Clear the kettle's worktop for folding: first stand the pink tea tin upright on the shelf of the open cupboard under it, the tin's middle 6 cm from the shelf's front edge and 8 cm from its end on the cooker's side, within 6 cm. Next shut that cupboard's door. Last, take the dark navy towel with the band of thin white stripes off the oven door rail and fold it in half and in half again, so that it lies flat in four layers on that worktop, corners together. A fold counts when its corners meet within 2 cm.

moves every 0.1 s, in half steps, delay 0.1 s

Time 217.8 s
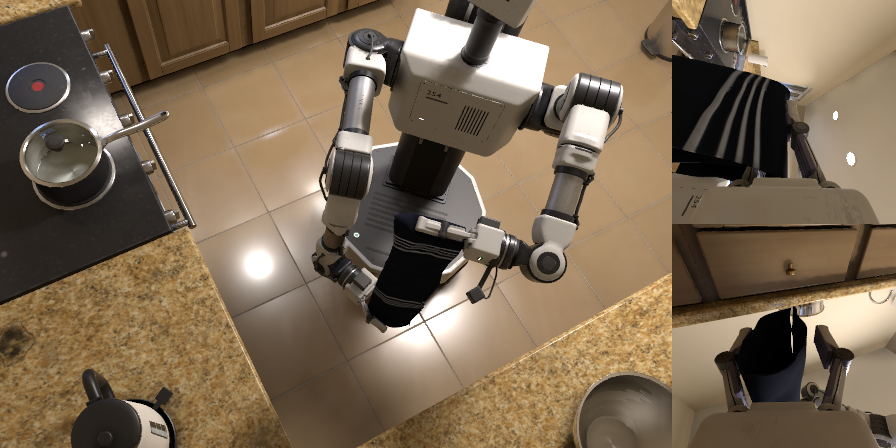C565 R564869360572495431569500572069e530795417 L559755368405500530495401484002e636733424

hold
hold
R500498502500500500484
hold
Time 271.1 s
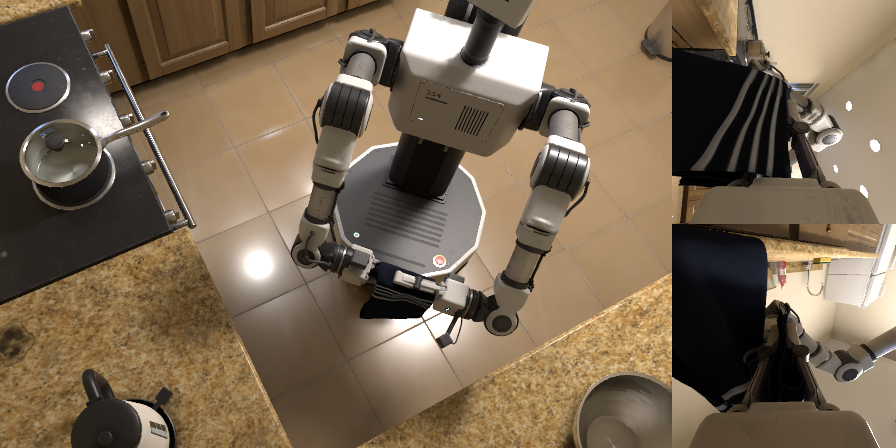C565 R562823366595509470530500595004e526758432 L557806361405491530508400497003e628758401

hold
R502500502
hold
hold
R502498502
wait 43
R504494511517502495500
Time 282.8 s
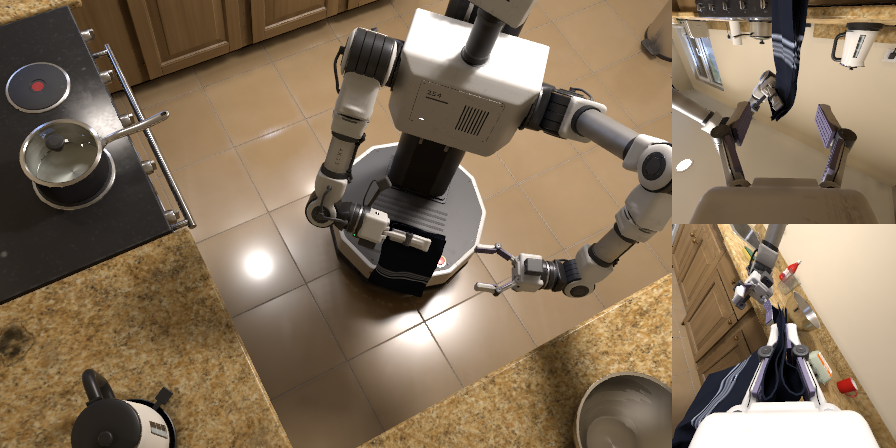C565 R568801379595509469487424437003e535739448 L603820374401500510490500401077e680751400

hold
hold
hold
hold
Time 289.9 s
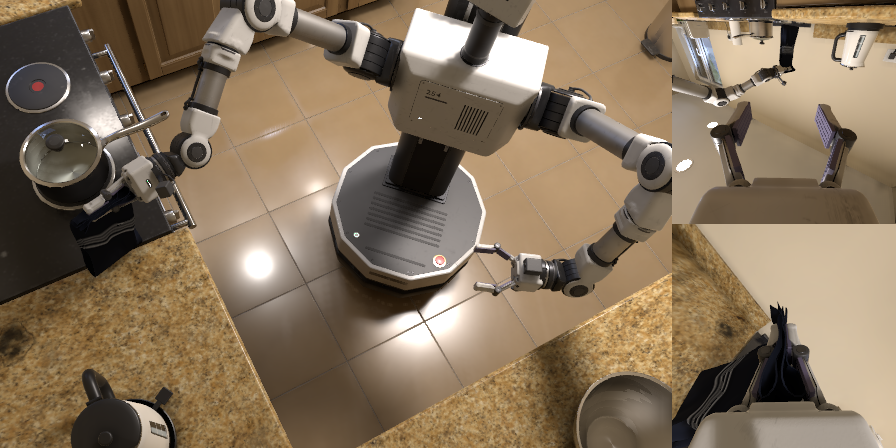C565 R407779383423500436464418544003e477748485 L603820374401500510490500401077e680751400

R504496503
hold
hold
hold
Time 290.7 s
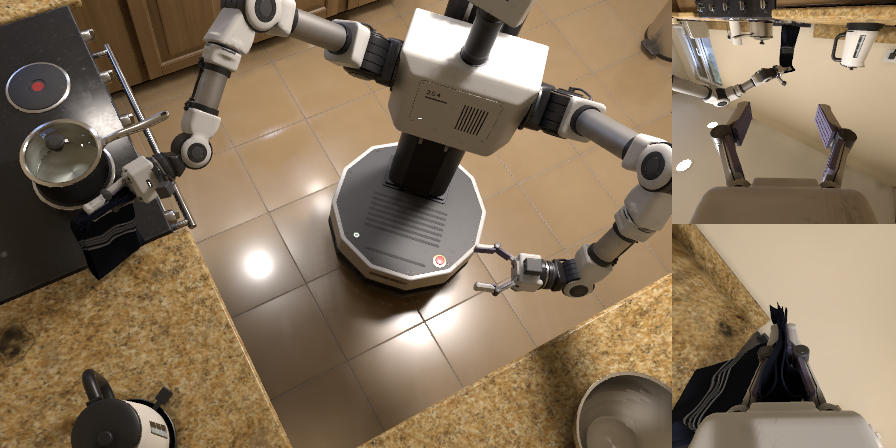C565 R407779383422500437464418544003e478748485 L603820374401500510490500401077e680751400

hold
hold
hold
hold
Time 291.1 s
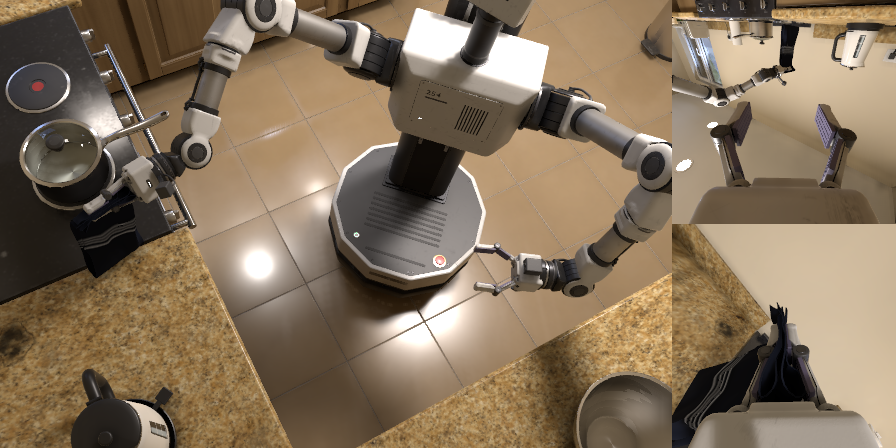C565 R407779383422500437464418544003e478748485 L603820374401500510490500401077e680751400

hold
hold
hold
hold
hold
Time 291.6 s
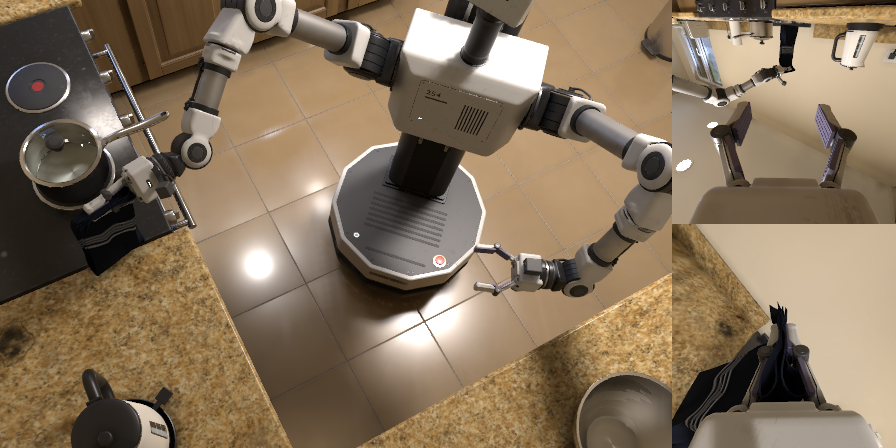C565 R407779383422500437464418544003e478748485 L603820374401500510490500401077e680751400

hold
hold
hold
hold
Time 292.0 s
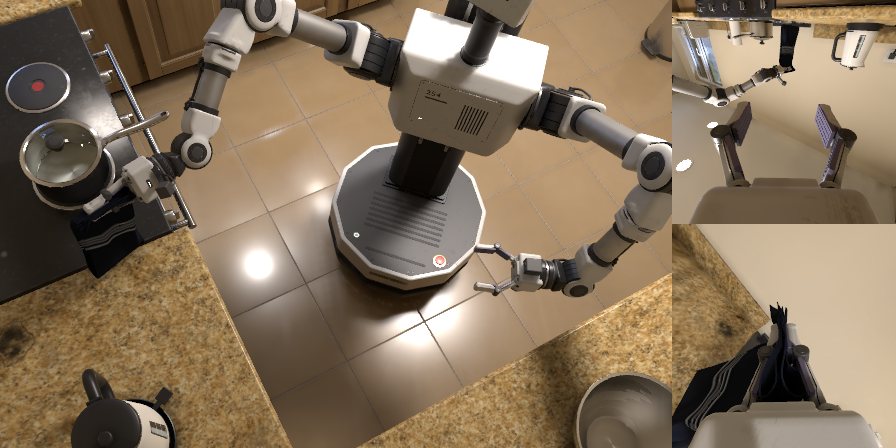C565 R407779383422500437464418544003e478748485 L603820374401500510490500401077e680751400

hold
hold
hold
hold
hold
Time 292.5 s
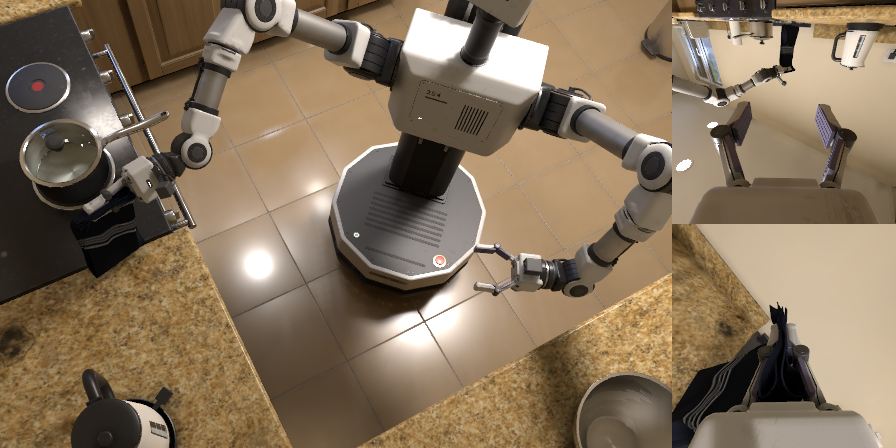C565 R407779383422500437464418544003e478748485 L603820374401500510490500401077e680751400

hold
hold
hold
hold
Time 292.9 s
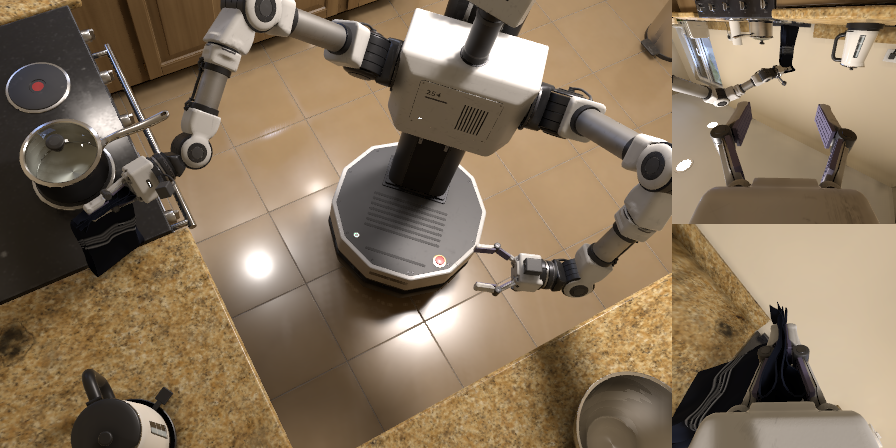C565 R407779383422500437464418544003e478748485 L603820374401500510490500401077e680751400

hold
hold
hold
hold
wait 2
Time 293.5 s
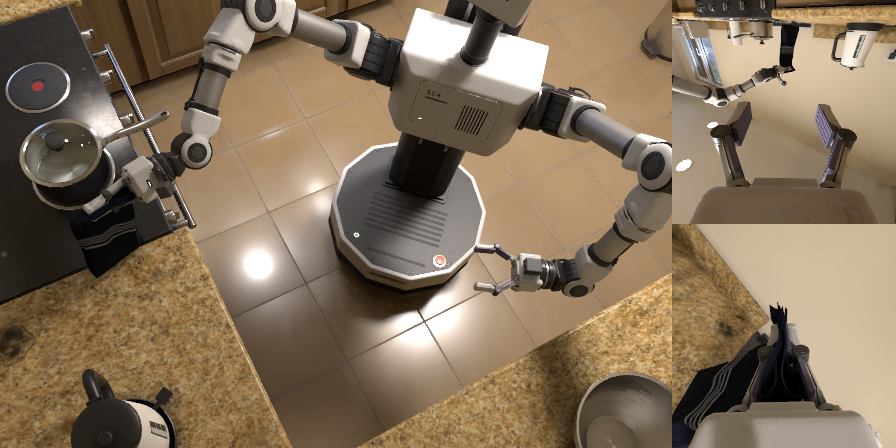C565 R407779383422500437464418544003e478748485 L603820374401500510490500401077e680751400

hold
hold
hold
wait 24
R514508488
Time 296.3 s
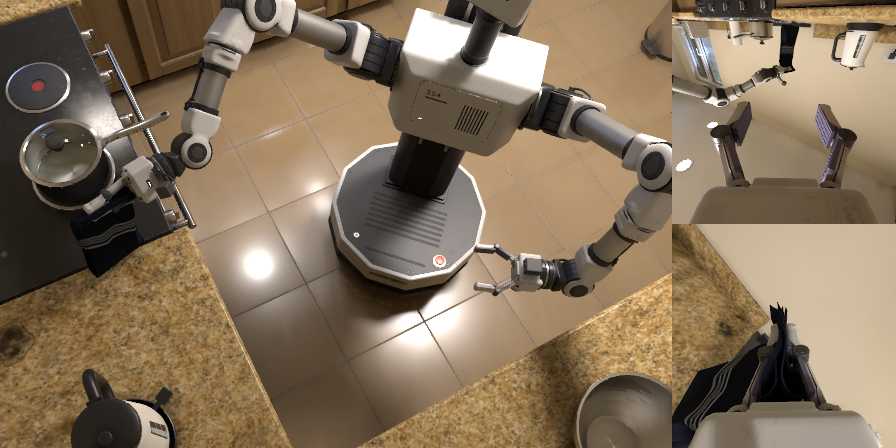C565 R407779383422500437464418544003e478748485 L603820374401500510490500401077e680751400

R526522474
R541534456
R551540443500500498500
R559546434503500496500
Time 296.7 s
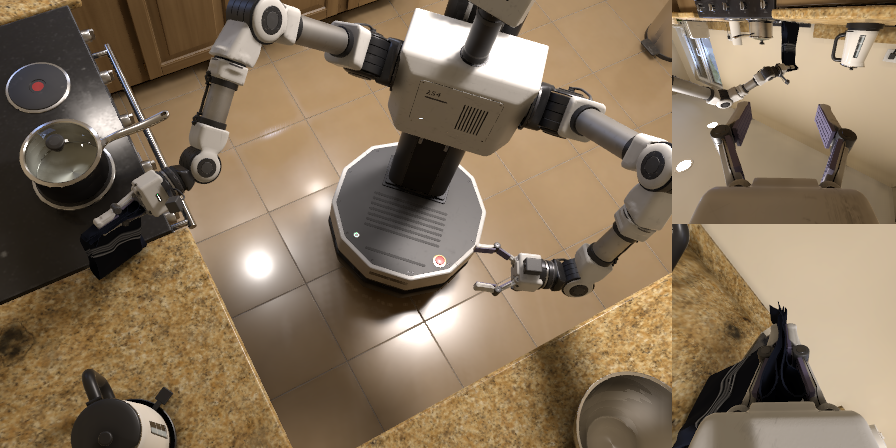C565 R413784376422500437464418544003e481748478 L603820374401500510490500401077e680751400

R564550429505500495500
R564558429505500495500
R561562430505500495500
R559568434507498495500
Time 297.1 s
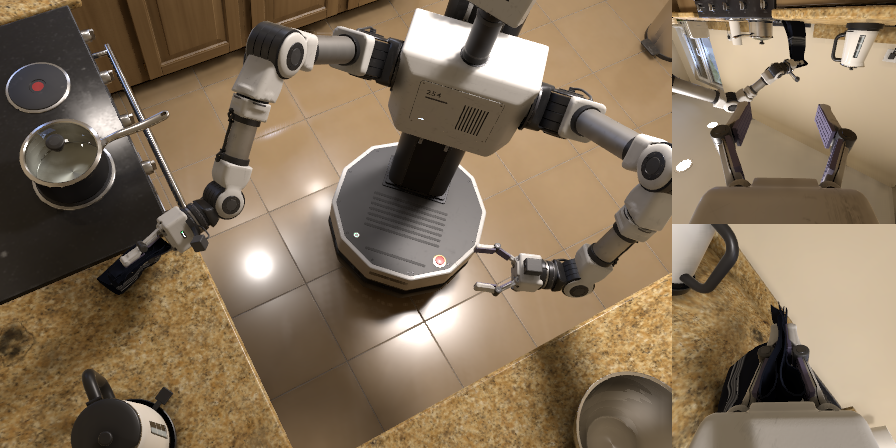C565 R425796361422505437461418542003e491750460 L603820374401500510490500401077e680751400

R559570434509498493500
R556574436509500493500
R556576438509500495500
R554580439511498496500
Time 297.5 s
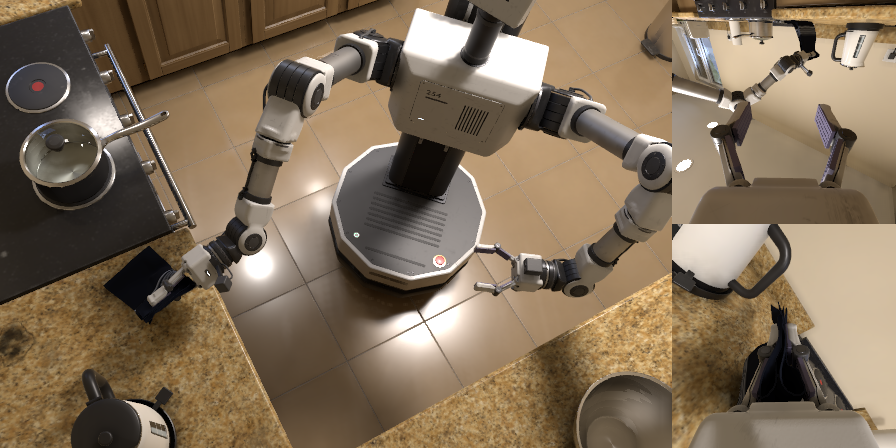C565 R436811347423512438457418537003e501758443 L603820374401500510490500401077e680751400

R551578443511498496500
R546576450511498496500
R543574456511498496500
R536566461509498495500
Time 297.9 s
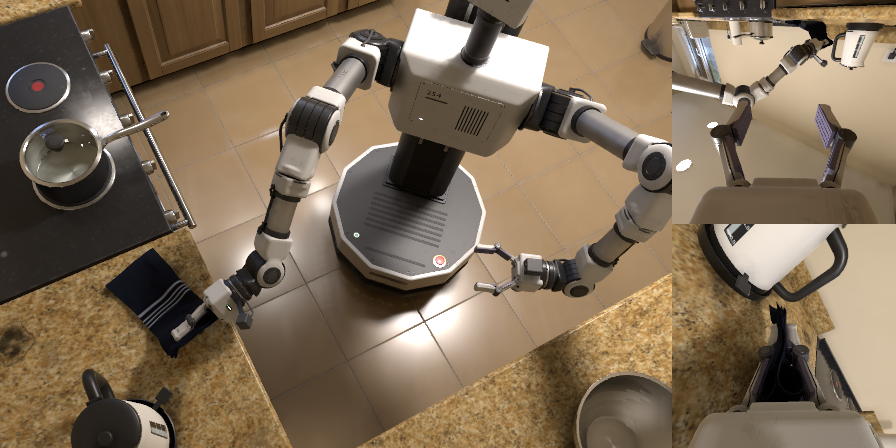C565 R445826336424518438455416531003e510770431 L603820374401500510490500401077e680751400

R534560463509498495500
R529544468507498497500
R524532475505498497500
R521516481
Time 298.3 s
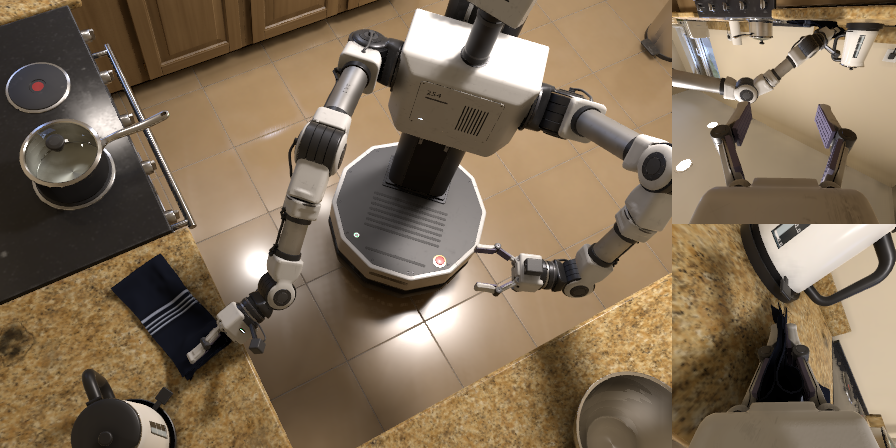C565 R453839327425525439452416525003e515782424 L603820374401500510490500401077e680751400

R517508484
R509502491
hold
hold
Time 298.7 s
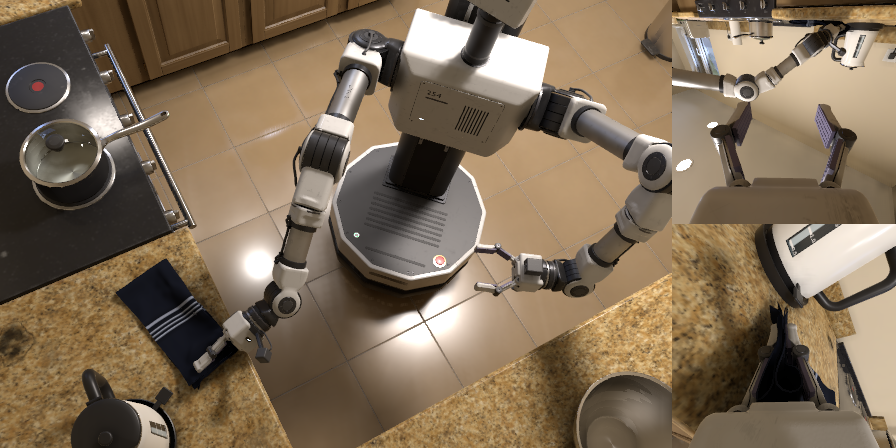C565 R456842324425526439451416524003e517786422 L603820374401500510490500401077e680751400

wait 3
R499496504
hold
hold
R499498504
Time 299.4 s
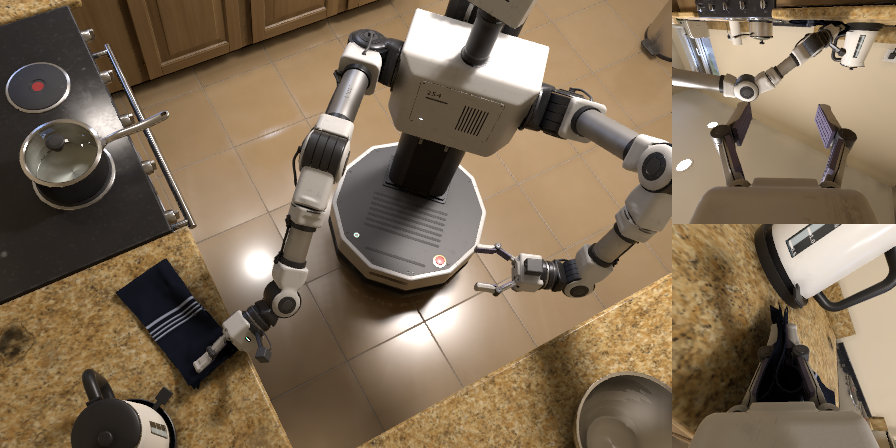C565 R456841324425526439451416524003e517786422 L603820374401500510490500401077e680751400

hold
R499498504498500500512
R495494505
R493490505497500504528
R489484506495500505500
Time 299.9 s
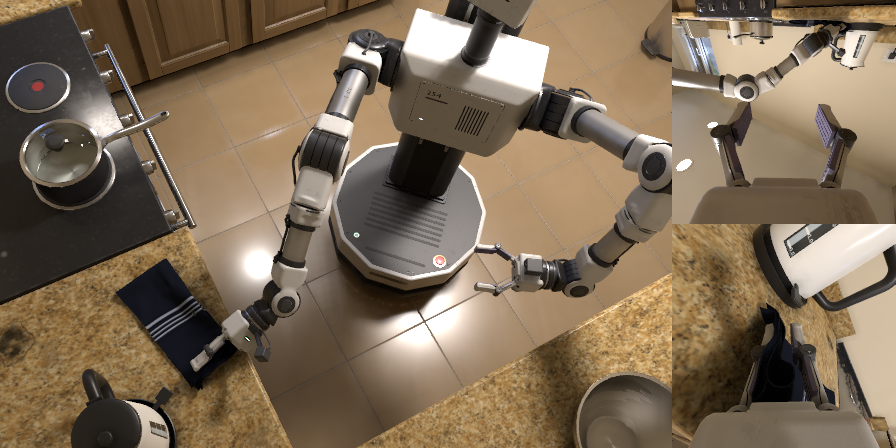C565 R455841324425525438451416525016e516786422 L603820374401500510490500401077e680751400

R489482508495500507527
R489478508493500507500
R493480505493500507515
R498484500495502505500
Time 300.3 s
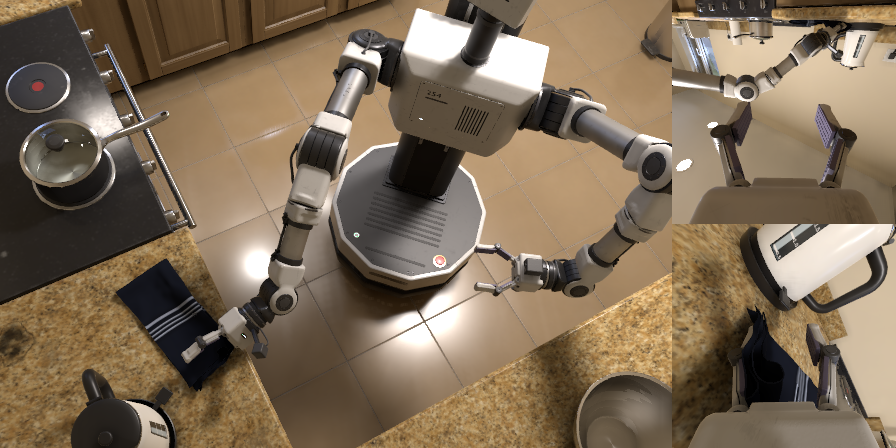C565 R453837324424519437455415528057e515785423 L603820374401500510490500401077e680751400

R503488494497500506500
R510494487
R517496482498496502500
R522498477500496500500
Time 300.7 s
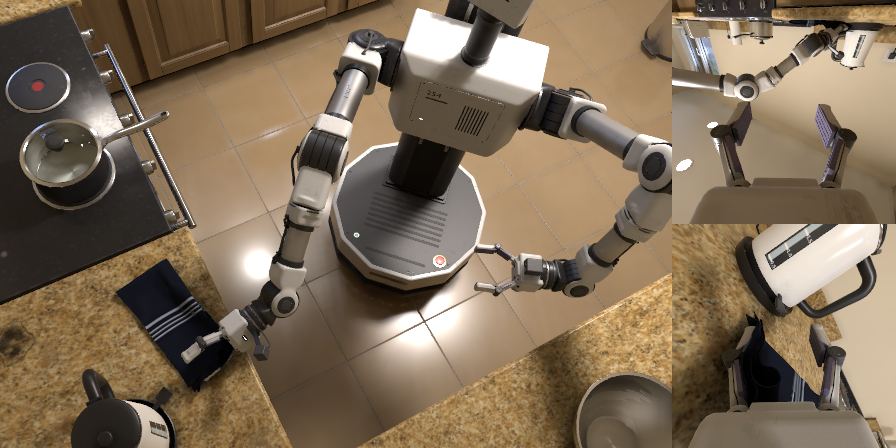C565 R454836322424516437458414530062e516786422 L603820374401500510490500401077e680751400

R524498473500494500500
R524498473500494500500
R524494475498494500500
R525488480
